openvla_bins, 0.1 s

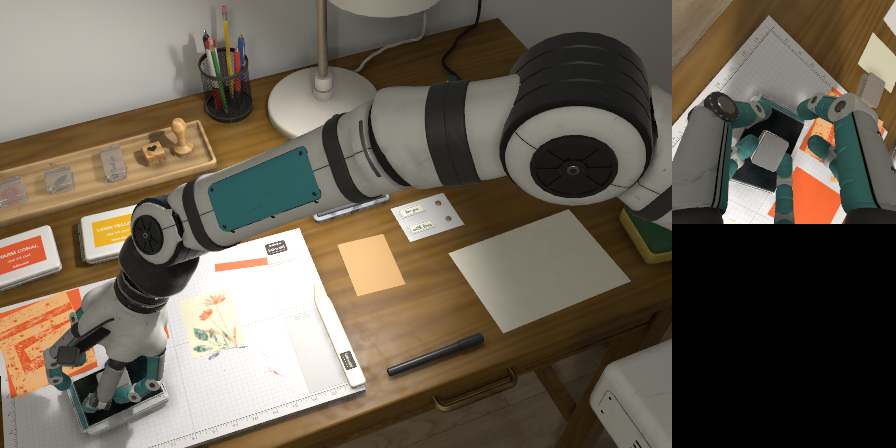R -287 183 869, -49 72 50, -15 -63 76, 52, tips 0 -34 147, 32 -10 146, 20 27 147, -20 29 147, -33 -11 147. Camera 1589, -1 -65 -76

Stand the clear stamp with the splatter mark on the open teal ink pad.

128 128 128 128 128 128 80 128 128 128 128 128 128 128 128 128 128 128 128 129 128 128
